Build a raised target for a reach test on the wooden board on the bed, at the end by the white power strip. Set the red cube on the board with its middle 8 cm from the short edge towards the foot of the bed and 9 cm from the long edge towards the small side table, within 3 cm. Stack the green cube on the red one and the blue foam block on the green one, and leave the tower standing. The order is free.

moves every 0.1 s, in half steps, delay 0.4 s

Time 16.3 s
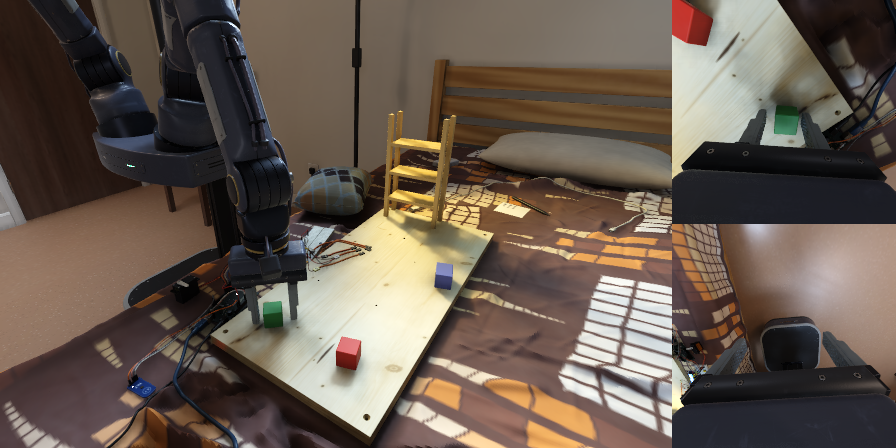C527 R326533413500600500418500558110e324440483 L472600363500600500401500486050e450474397

L500498502500500500496
hold
L498498500500500500496
hold
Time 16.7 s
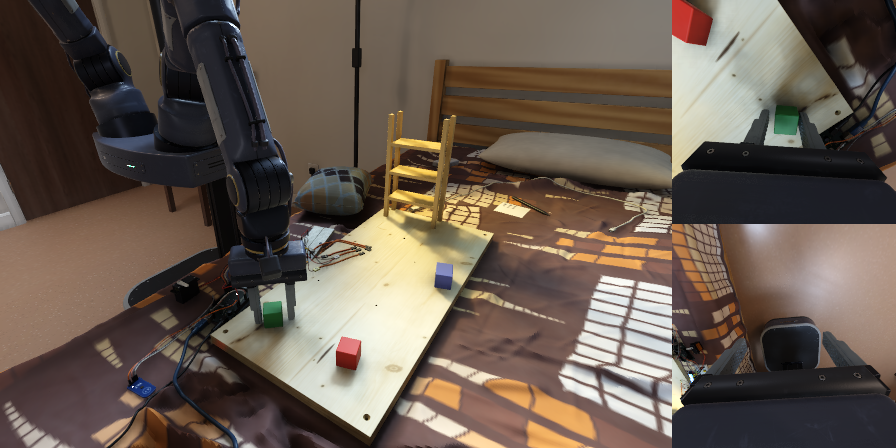C527 R326533413500600500418500558110e324440483 L472600363500600500401500486042e450474397

L500498502498500500496
hold
L500498502500500500496
hold
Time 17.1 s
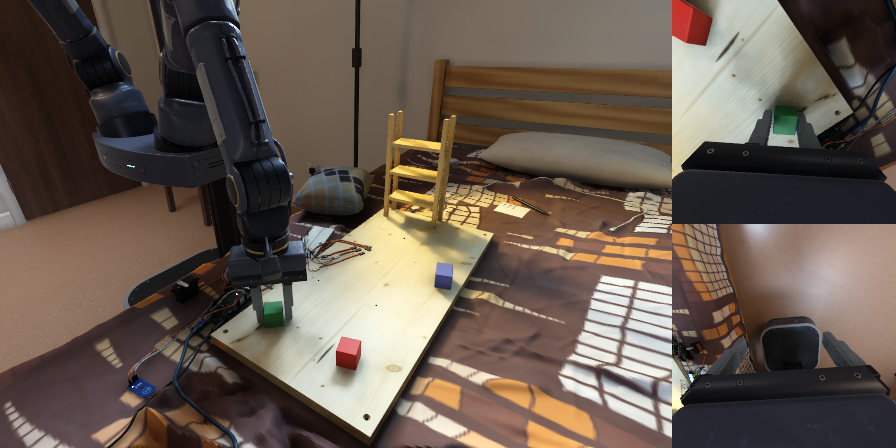C527 R326533413500600500418500558110e324440483 L472600363500600500401500486034e450475397

L498498502500500500496
hold
L500498502500500500505
hold
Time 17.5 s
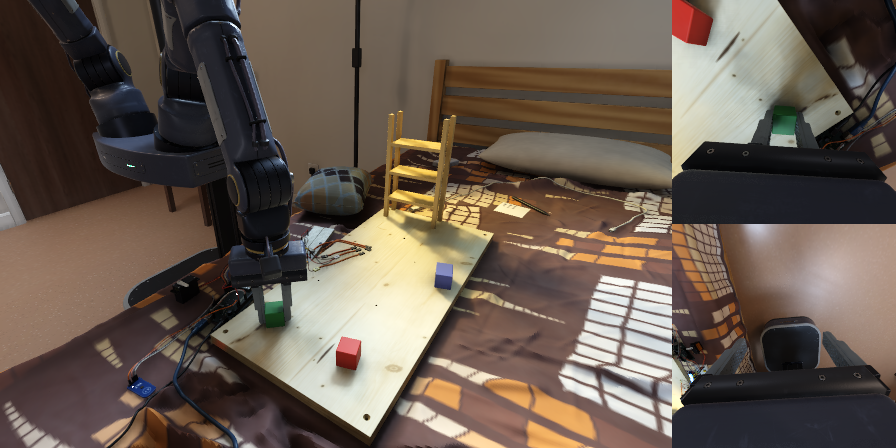C527 R326533413500600500418500558110e324440483 L472600363500600500401500486029e450474397

hold
L500494502
L500488502
L500476500500502500500
L504466498500506500500
L511458493500510500500
L519456488500512500500
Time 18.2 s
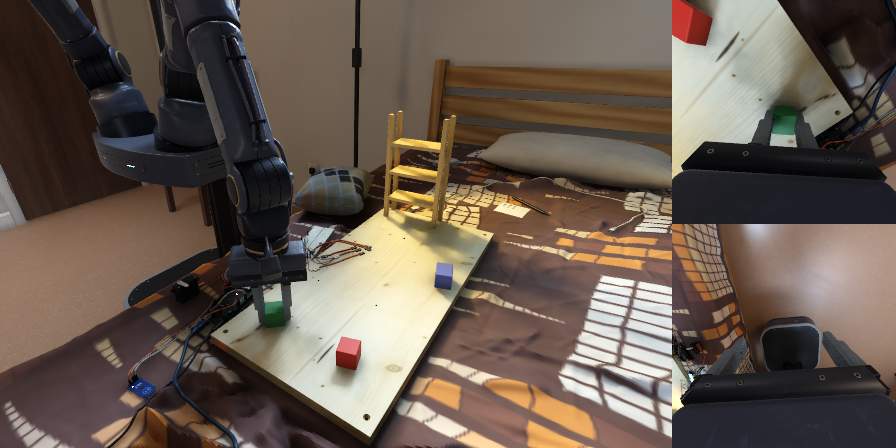C527 R326533413500600500418500558110e324440483 L472600363500600500401500486029e450474397

L528454481500514500500
L538452474500518500500
L547458469500522500500
L555464465498524500500
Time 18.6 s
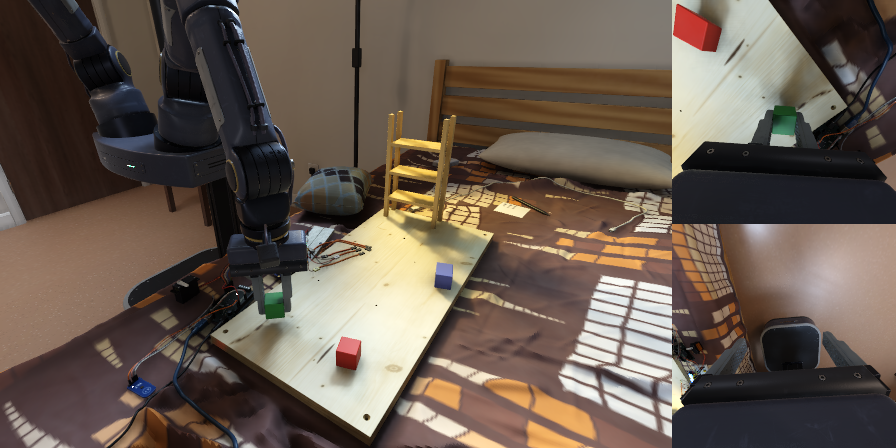C527 R326533413500600500418500558110e324440483 L474593362500600500400500491029e450470400

L556476460498524500500
L558484460500524500500
L556496460500522498500
L555506463500520498500
